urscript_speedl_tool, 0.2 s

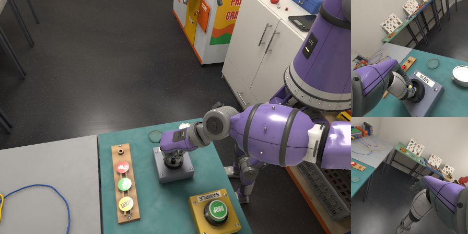R 114 308 786, 0 100 0, -100 0 1, 96, tips 15 -12 123, 21 106 124, 4 106 125, -13 107 122. L 33 578 345, 1 100 0, 99 -1 -13, 1, tips 15 -34 124, 16 -55 126, 7 -45 62, -11 -43 56. Camera 649, 5 76 65, 100 -7 0

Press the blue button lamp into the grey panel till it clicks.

speedl(in_tool([0.000, 0.000, 0.000, 0.00, 0.00, 0.00]), a=5) # right
rq_move(0) # right
set_thumb([0.000, 0.000, 0.000]) # right
set_index([0.000, 0.000, 0.000]) # right
set_middle([0.000, 0.000, 0.000]) # right
set_ring([0.000, 0.000, 0.000]) # right
speedl(in_tool([-0.004, 0.001, 0.003, 0.00, 0.00, 0.00]), a=5) # left
rq_move(255) # left
set_thumb([0.000, 0.000, 0.000]) # left
set_index([0.000, 0.000, 0.000]) # left
set_middle([0.000, 0.000, 0.000]) # left
set_ring([0.000, 0.000, 0.000]) # left
